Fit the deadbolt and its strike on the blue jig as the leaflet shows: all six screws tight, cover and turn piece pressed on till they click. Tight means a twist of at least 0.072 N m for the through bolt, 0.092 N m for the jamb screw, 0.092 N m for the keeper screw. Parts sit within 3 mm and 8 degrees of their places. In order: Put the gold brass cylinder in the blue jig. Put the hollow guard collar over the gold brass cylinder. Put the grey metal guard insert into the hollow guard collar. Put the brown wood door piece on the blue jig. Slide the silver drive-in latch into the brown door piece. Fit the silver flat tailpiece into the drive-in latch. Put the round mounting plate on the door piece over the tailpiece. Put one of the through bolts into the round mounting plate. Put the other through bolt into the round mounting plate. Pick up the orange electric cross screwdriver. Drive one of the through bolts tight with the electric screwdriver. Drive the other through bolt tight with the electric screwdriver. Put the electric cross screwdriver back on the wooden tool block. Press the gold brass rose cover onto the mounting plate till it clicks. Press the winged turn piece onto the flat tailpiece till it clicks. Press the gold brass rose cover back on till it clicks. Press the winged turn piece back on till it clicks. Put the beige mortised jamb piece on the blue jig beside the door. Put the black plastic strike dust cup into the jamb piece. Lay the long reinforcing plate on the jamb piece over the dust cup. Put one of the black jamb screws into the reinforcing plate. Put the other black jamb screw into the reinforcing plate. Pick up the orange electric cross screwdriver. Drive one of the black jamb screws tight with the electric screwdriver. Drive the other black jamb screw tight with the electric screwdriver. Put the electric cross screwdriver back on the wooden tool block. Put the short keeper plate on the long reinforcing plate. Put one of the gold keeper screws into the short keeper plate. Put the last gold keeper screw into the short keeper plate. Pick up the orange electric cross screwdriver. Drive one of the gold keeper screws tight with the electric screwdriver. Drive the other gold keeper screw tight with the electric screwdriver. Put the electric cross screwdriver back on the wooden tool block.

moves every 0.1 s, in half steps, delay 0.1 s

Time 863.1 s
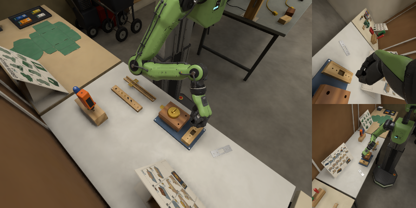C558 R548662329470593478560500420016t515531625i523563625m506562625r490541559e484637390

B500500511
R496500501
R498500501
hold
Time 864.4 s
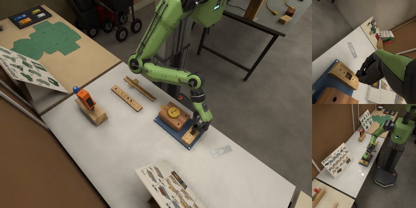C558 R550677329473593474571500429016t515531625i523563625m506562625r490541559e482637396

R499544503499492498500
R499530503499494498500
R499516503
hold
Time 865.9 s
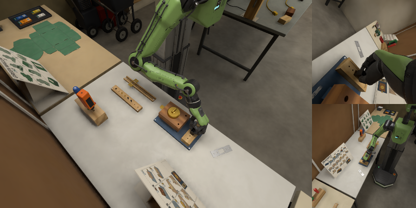C558 R549685329475593472575500434016t515531625i523563625m506562625r490541559e482638399

R504502501501500504500
R503504501
R502504499501500502500
R502504499501500502500t501508498i500498500
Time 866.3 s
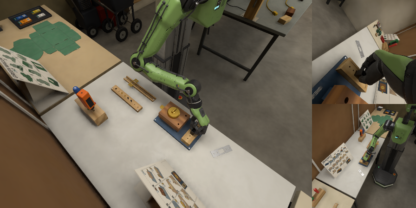C558 R550686329474592473575502434016t515531625i523563625m506562625r490541559e483639399

R504502499501500502500
R504502499501500502500
R502502499501500502500
hold
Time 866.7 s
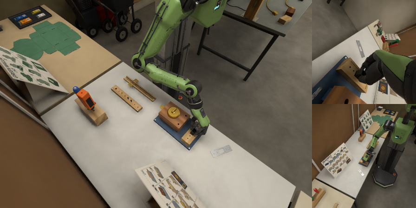C558 R550687329472592473575503434016t515532625i523563626m506562625r490541559e485640399

hold
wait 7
R499500503
hold
R498500501499498498500
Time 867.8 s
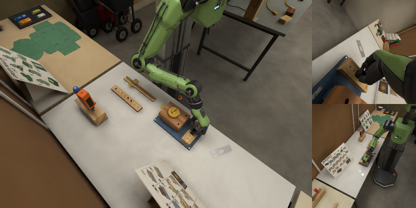C558 R550687329472592473575504434016t515532625i523563626m506562625r490541559e485639399

hold
R499500503
hold
R501500502499498498500
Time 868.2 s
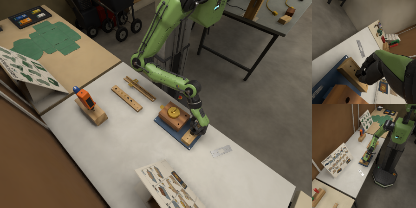C558 R550687329473592473576503435016t515532625i523563626m506562625r490541559e484639400

hold
R500500500500500500500
hold
hold
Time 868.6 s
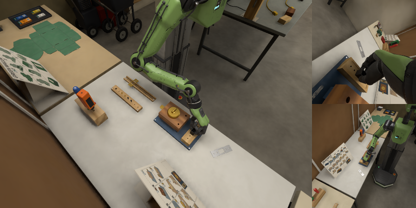C558 R550687329473592472576502435016t515532625i523563626m506562625r490541559e484639400

R500500500
Rt499507498i500496499
hold
hold
hold
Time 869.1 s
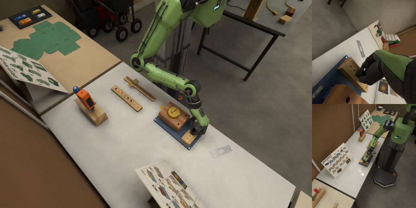C558 R550687329474592472576502435016t515531625i524563626m506562625r490541559e484639400

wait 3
R502500499
Rt501508498
hold
hold
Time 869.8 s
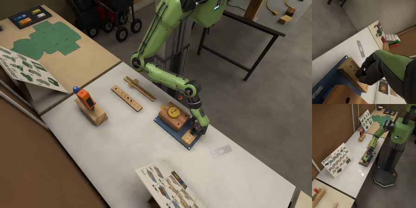C558 R550687329473592472576502435016t515531625i524563626m506562625r490541559e484639400

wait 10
R500502500
hold
R500502500
R500502500
